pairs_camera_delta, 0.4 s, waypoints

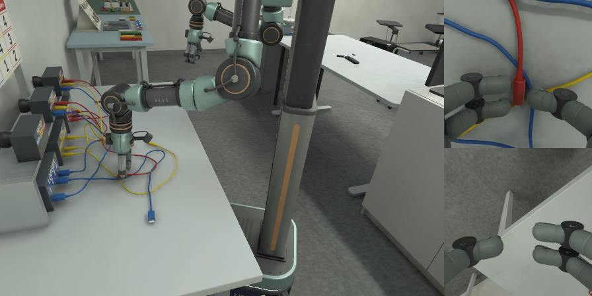R -127 -380 1371, -13 83 54, -33 47 -82, 24, tips 0 -21 129, 12 20 130, -12 20 131. L -292 73 920, -11 85 52, 20 53 -82, 13, tips 0 16 129, 12 -14 130, -12 -14 130. Base. Camera 580, 5 -85 -53

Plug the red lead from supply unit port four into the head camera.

R: position x=+1 y=+0 z=+0 rotation rx=-0.1 ry=+0.0 rz=+0.0 grip=-1 thumb thumb_x=+0 thumb_y=+0 thumb_z=+0 index index_x=+0 index_y=+0 index_z=+0 middle middle_x=+0 middle_y=+1 middle_z=+0 | L: position x=+0 y=+9 z=+8 rotation rx=+0.0 ry=+0.5 rz=+0.0 grip=-5 thumb thumb_x=+0 thumb_y=-2 thumb_z=+0 index index_x=+0 index_y=+2 index_z=+0 middle middle_x=+0 middle_y=+1 middle_z=+0 | base forward=+0 left=+0 turn_left=+0.0
